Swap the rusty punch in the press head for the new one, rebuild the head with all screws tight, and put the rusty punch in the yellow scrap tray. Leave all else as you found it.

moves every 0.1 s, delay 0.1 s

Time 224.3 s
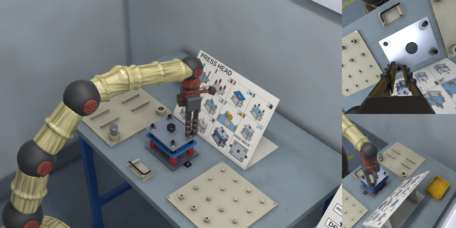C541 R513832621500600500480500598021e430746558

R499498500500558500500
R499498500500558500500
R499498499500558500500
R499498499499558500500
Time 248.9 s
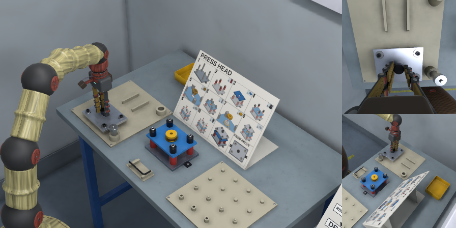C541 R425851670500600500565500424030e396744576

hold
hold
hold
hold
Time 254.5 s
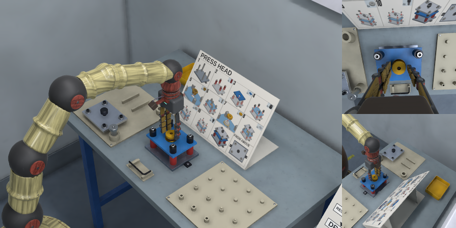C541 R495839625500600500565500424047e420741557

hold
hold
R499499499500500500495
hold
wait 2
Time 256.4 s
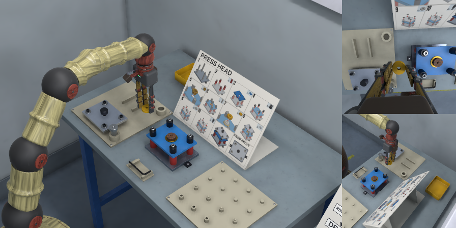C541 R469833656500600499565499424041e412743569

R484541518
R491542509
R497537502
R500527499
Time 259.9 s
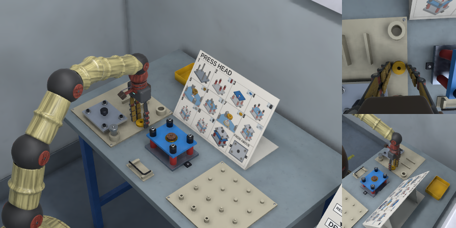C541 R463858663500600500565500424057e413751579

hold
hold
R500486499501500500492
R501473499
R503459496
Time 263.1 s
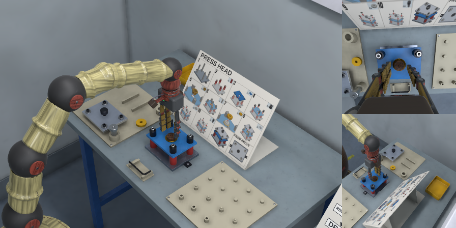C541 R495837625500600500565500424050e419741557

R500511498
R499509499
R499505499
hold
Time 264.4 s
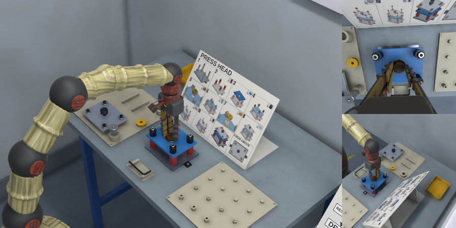C541 R495842625500600500565500424035e420742557

hold
hold
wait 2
R500487499
R500474499
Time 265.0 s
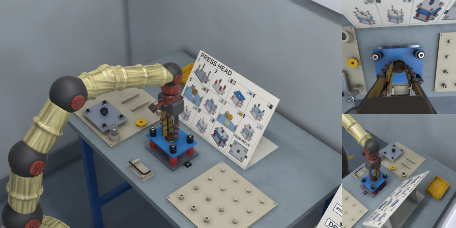C541 R495842625500600500565500424035e420742557

R500463500
R499460499
R499458500
R499457500
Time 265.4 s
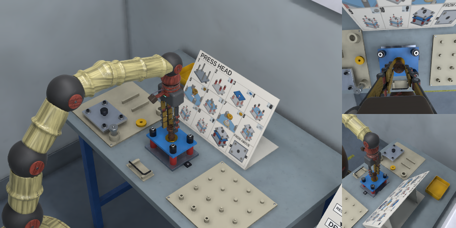C541 R495829625500600500565500424034e418739555

R500452500
R500447501
R499444503
R498445504
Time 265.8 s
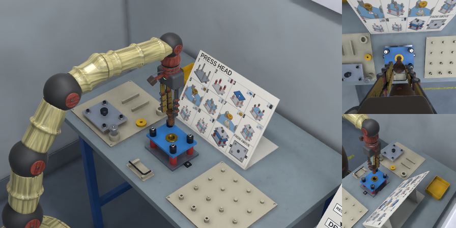C541 R495809625500600500565500424034e417737554

R498446507
R498446509
R497447513
R497450516
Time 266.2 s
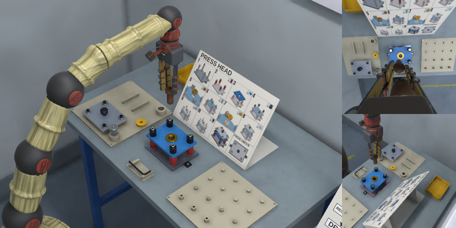C541 R494786628500600500565500424034e419738558

R497462517
R497475515
R497483512
R497488507
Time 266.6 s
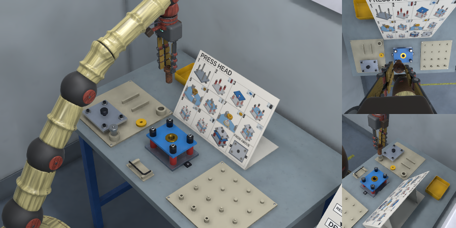C541 R493769635500600500565500424034e427746568

R497495501
hold
hold
hold
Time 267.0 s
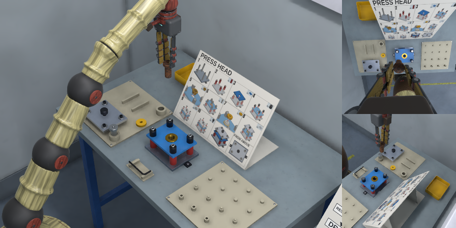C541 R492766638500600500565500424035e429749572

hold
hold
hold
R498499497
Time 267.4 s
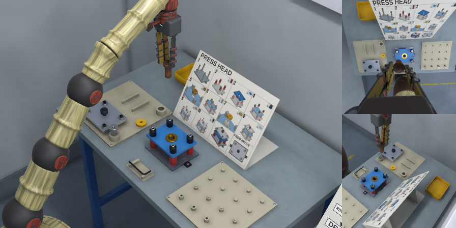C541 R493767638500600500565500424034e430750572

hold
R498499497
hold
hold
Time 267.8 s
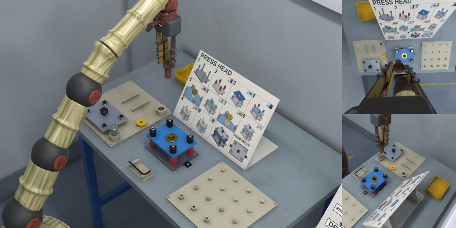C541 R492767637500600500565500424035e429749571

R497507505
R496518514
R494529522
R494535528500500499500
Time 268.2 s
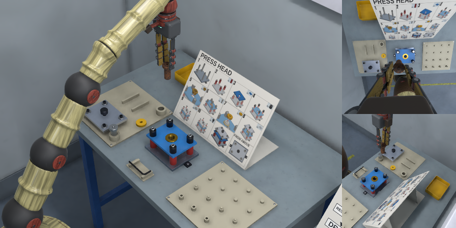C541 R492771640500600500565500424035e428748572

R493538530
R493538530
R493538530
R493538529
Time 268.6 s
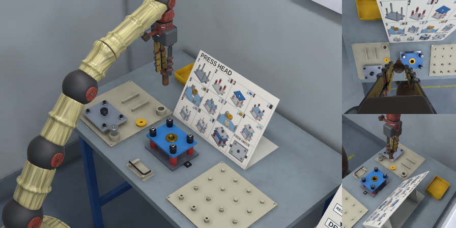C541 R489788654500600499565499424035e425750576

R494538529
R494539528
R494540527
R495541526
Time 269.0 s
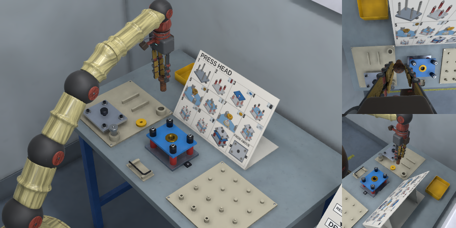C541 R486806667500600499565499424035e425756584

R495542523
R496542520
R497538514
R498533508
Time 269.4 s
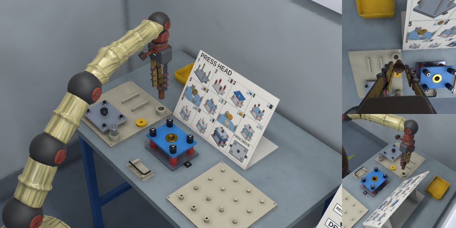C541 R484825678500600499565499424035e425763590

R499523503
R500514499
R500505498
hold
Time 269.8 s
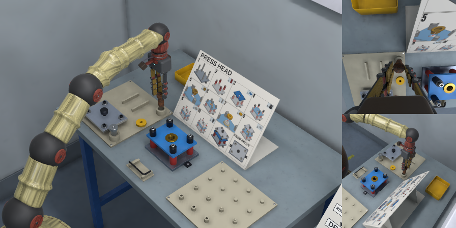C541 R483837681500600500565500424035e426766592

hold
hold
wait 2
R501496498
hold
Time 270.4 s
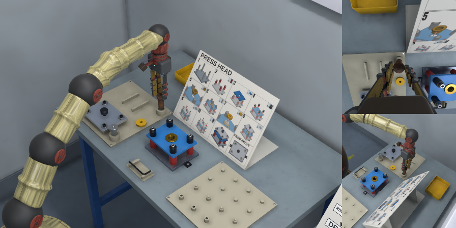C541 R483838681500600500565500424035e425766592

R501497498
hold
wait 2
R499498498
R498500498500499500500
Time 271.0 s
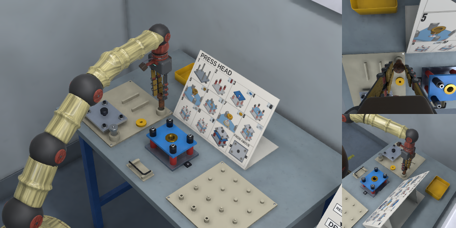C541 R484837681500600500565500424034e426766592

R498501498
R499502498
R499503498
R500504498
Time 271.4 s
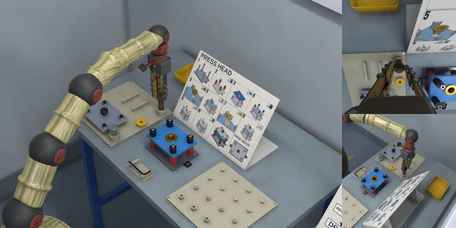C541 R483839681500600500566500425034e425766592

R500503498
R500502498
R500502498
R500502498
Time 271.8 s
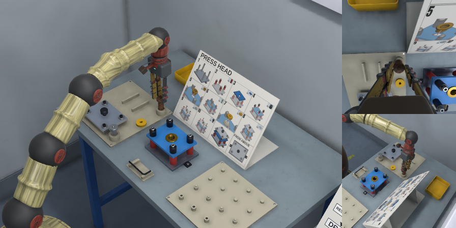C541 R483841681500600500566499425034e425766592

R500503498
R500503498
R500503498
R499503499
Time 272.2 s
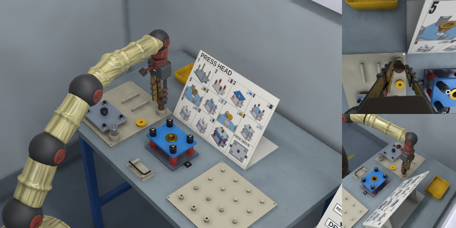C541 R483844681500600500566500425034e426766592

R499503499
R500503498
hold
hold
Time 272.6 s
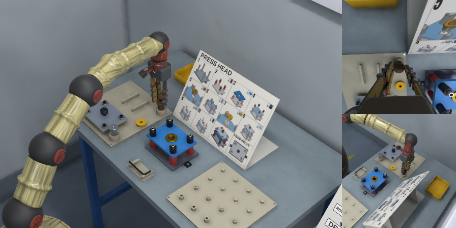C541 R483846681500600500566500425035e426767592

R500500498500500500515
hold
hold
hold
hold
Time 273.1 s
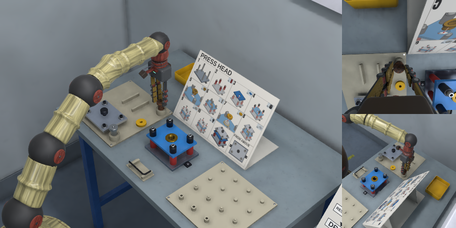C541 R483846681500600500566500425035e426767592

hold
hold
hold
hold
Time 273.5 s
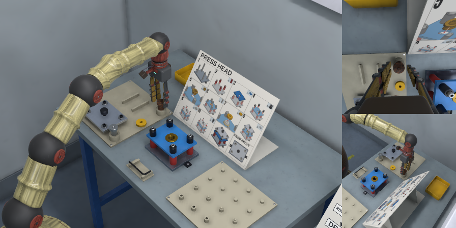C541 R483846681500600500566500425050e426767592

hold
R498486497
R493475493
R479475481
R465484469
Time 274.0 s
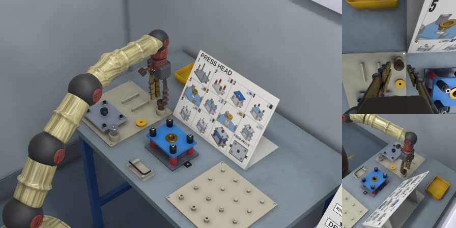C541 R482841680500600500566500425050e424764591

R459489464
R458493464
R458498464
R458499464
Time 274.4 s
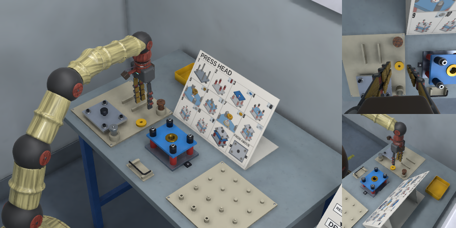C541 R466837666501600501566500425050e412748576

R458499464
R459500464
R463502468
R469503473
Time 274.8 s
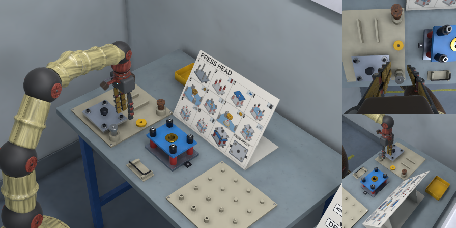C541 R448837650501600501566500425050e400737561

R480505482
R489507489
R496505495
hold
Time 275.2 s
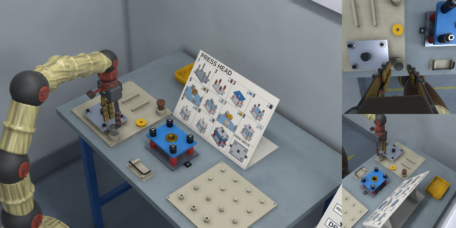C541 R438840642501600500566500425050e395734553

hold
hold
R499504499
R499510500
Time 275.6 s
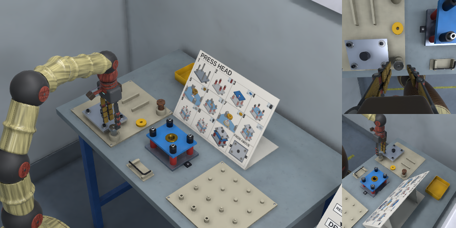C541 R438841642500600500566500425050e394734553

R500511499
R500508499
R500503498
hold
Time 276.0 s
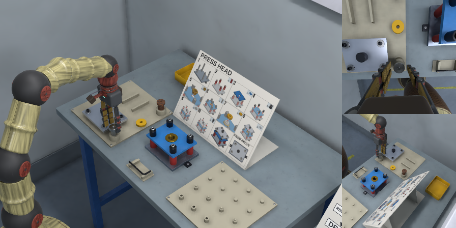C541 R438846642500600500566500425050e395735555

hold
R500498499500501500476
hold
hold
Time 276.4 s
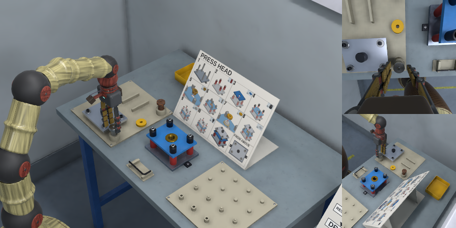C541 R438846642500600500565500424050e395735555

hold
hold
hold
hold
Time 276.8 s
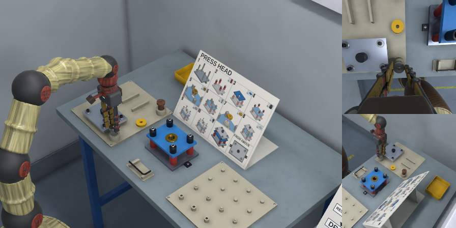C541 R438846642500600500565500424035e395735555

hold
hold
hold
R501488499
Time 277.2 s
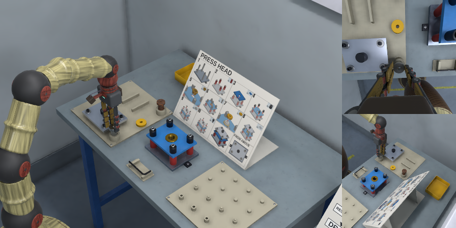C541 R438846642500600500565500424034e395735555

R501477499
R501468499
R501465498
R506460497
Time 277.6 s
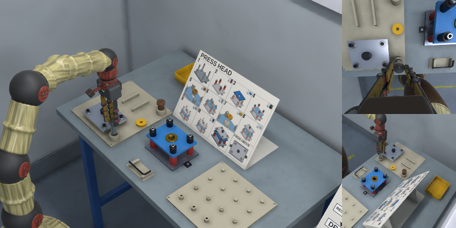C541 R438837642500600500565500424034e394734553

R513457495
R525462491
R537469487
R545478485
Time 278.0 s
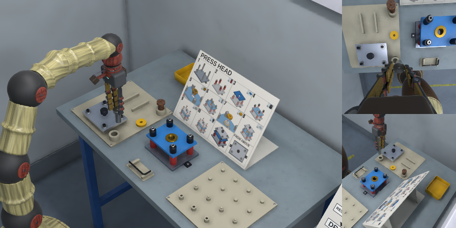C541 R446820639500600500565500424034e394731549

R548486484500500500500
R548492484
R548496483
R549499483
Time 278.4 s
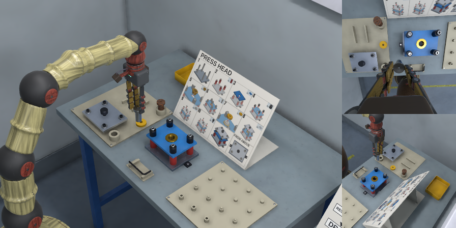C541 R467816633499600500565501424034e402733551

R549500483
R548503483
R545507484
R533515488
